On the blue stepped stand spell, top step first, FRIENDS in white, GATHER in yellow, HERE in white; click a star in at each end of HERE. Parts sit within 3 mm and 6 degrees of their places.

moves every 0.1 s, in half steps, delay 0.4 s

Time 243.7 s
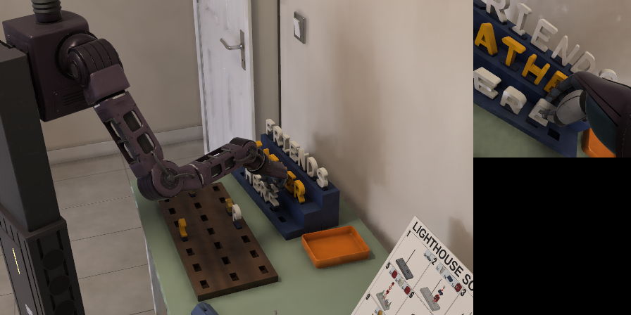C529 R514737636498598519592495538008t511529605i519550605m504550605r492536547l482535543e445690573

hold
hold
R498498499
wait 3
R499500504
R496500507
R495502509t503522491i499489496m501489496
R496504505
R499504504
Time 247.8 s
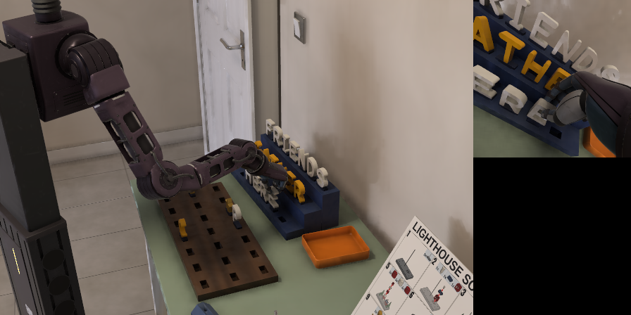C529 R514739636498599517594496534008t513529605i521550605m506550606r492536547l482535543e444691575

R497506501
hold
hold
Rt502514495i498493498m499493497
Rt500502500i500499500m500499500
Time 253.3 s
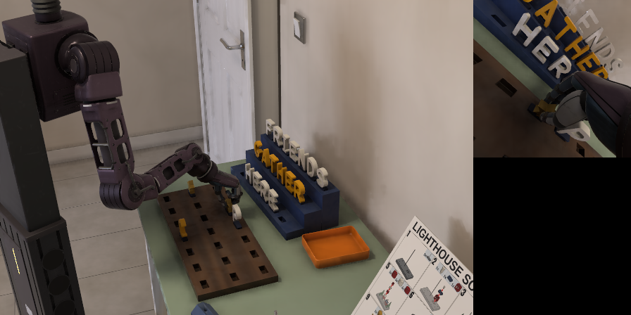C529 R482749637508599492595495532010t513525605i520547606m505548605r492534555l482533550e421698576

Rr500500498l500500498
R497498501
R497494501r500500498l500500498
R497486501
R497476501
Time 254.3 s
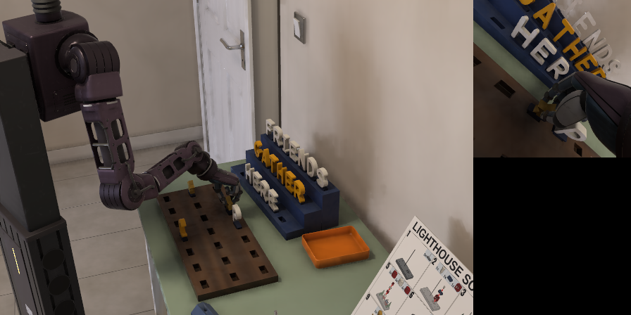C529 R482746637508599492595495531008t513526605i524545605m504547605r492533549l483533544e421698575

R502446513e503504522
R504458528498498499500t507531486i492486493m501488493r500501499l500501500e494512546
R506472546e490514564
R508486561t508531485i492485492e495512576
R514494574500498500500t508532485m497489494
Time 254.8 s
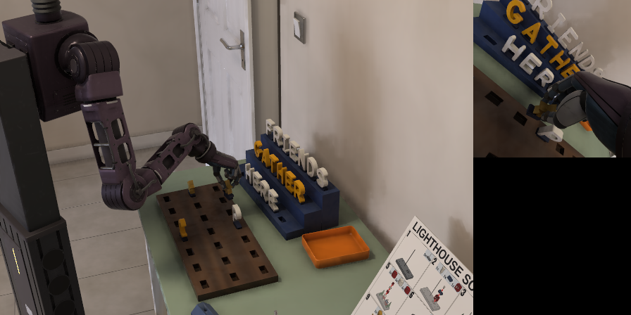C529 R482732637508599492595495532008t511526605i524544605m504548605r492535547l482534543e423697574

R518498583500496500500
R520498590500496500500
R517498593500496500500
R514498595
R514500588500498500500
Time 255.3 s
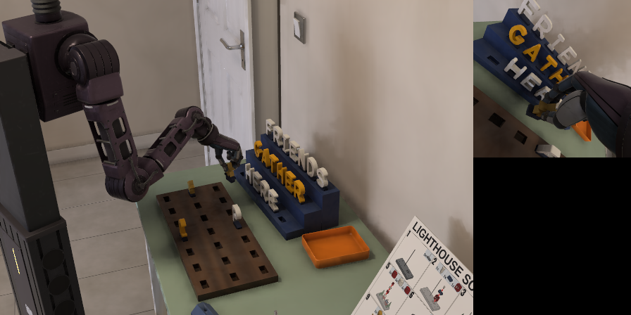C529 R485725649508599492594495533008t512526604i522544605m508548605r492536547l482535543e423700591

R513500580502496501500e527478559
R511504571e531476548
R510510560501498498500e535476536
R510520547501498498500
R507534532e517488518
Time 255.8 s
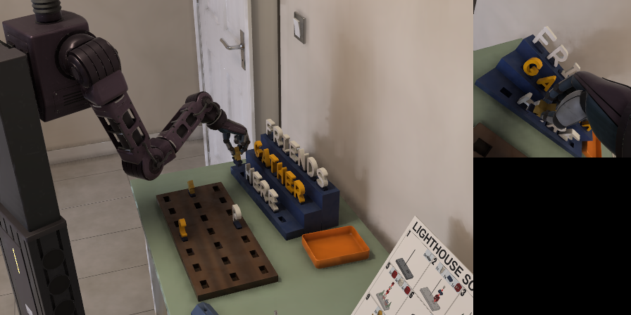C529 R489725671508599491593495535008t512526604i522545605m505548605r492536547l482535543e430697611

R503544518
R499548508
R497544503e509496497
R497538501
R500530500t508531485i494482491m500488494
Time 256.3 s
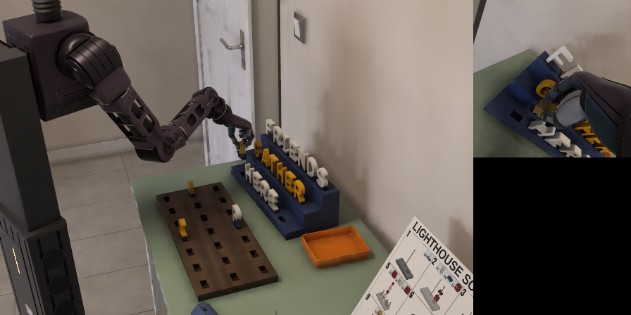C529 R493730687509599492593495538008t513526604i522545605m505548605r492536547l482535543e437691621

R498522499
R496514499
Ri496483492m498491496
R497502501t504531485m498494497
hold
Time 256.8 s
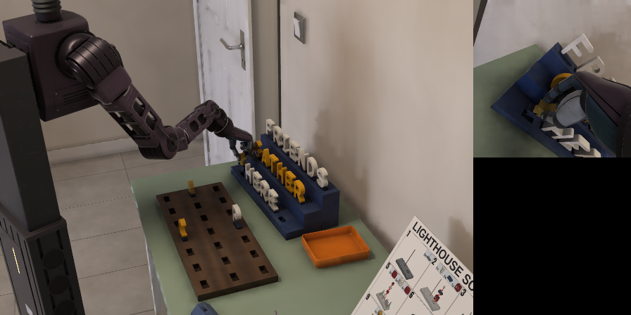C529 R493741688509599492593495538008t513526604i521546605m505548605r492536547l482535543e439690622

Rt502531485i495481490m499493496
hold
hold
hold
Rt502530485i496481491m498492496
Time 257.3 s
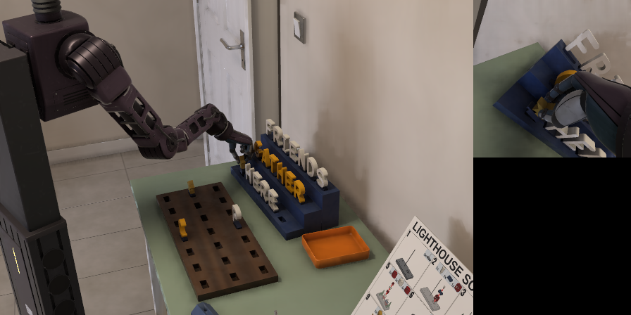C529 R493743688509599492592495538008t517527604i521547606m506546605r492536547l482535543e438690622

hold
R498498499500498500500
R498500499501492503500t501530486
R500502500501488503500
R500502500501484503500
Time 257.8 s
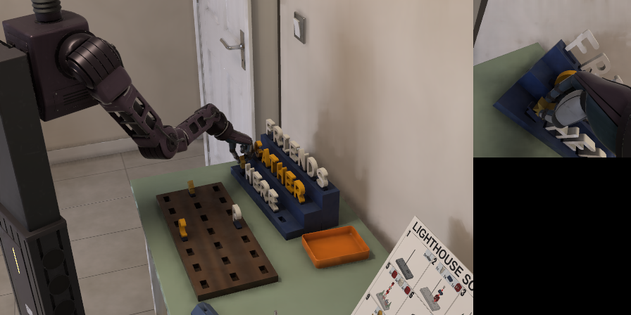C529 R493743688509599492592495538008t517527604i520548606m507547604r492536547l482535543e438690622

R499500502503482505500
R499500502503482505500
R502498501501486503500t501529486i498481492m500491495
hold
hold
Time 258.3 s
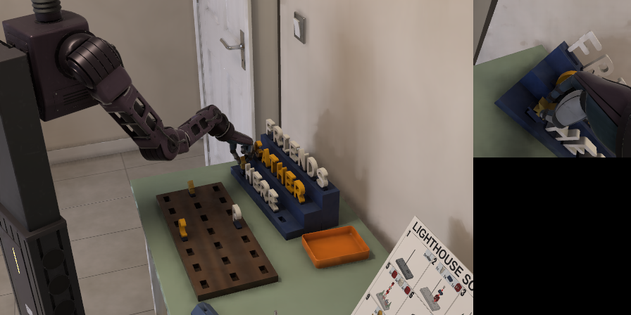C529 R493743688508600494589496545008t515528604i519548606m505547605r492536547l482535543e440690620

R497500501
Rt500529486i500482492m499492496
hold
R497502501502500501500
R496504501504500501500t503528487i493482491m498486493e506500494
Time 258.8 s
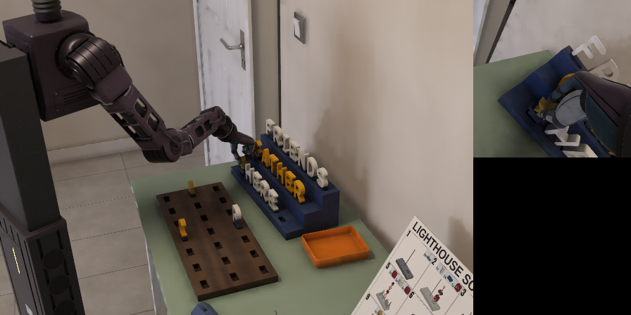C529 R493743688506600495585498553008t515528604i516548606m506547605r492536547l482535543e441690618

R496504499
R498504499t509527487i493485492m498483491
R497504501t511527487i497486493
R497504501
R498508499t512528487m495485493
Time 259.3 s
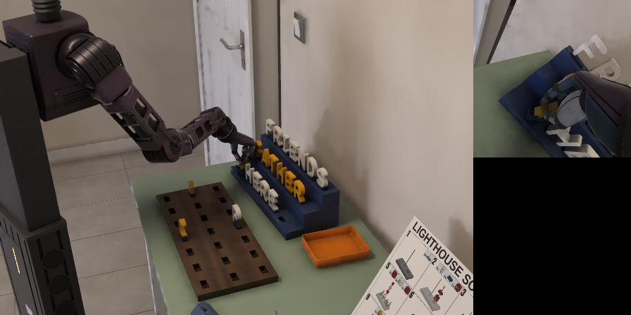C529 R493744689505600497585497553006t507529603i523544605m507552606r492536547l482535543e442691617

R498510499
R498498499t513527487
Rt514527487m497483491
hold
Ri497482492
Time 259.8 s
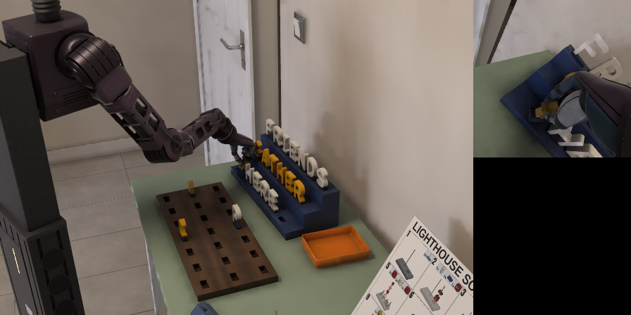C529 R493745689505600497585497553006t506529603i520545605m509551606r492536547l482535543e442690617

hold
Rt502529486i497480491m504491495
Rt498525489i500483493m503495497
Rt495522491m502497499
R498498499501500498500t494521491i497483493m500498499
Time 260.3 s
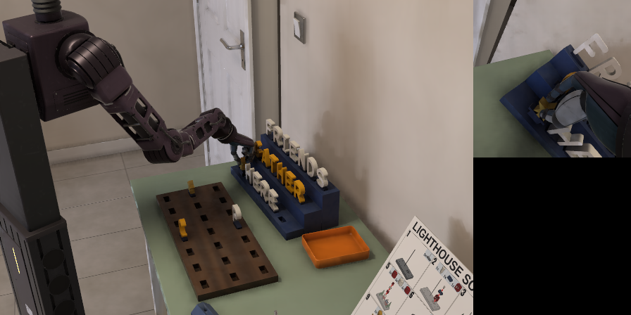C529 R493744689505600497585497553007t517528604i519549606m501545603r492536547l482535543e442690617

R498498499503502490500t495520492
R497496501506504489500t495519492i500484493
R495496503504504493500t497518493m500494497
R497498501i498485494m500492497
Rt502518493i497488495
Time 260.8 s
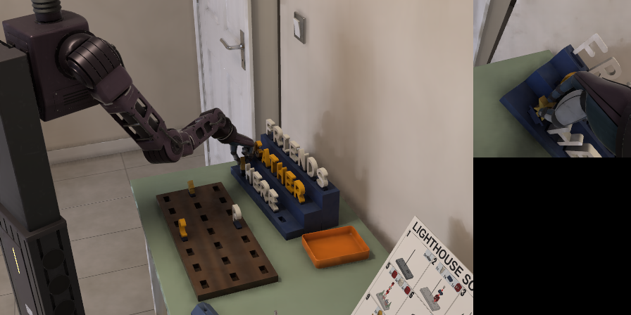C529 R493744688505600497585497553007t518528604i517550606m505546604r492536547l482535543e442691617

Rt504519493
Ri497490496
Rt506518494m498491496
Ri499490496
hold
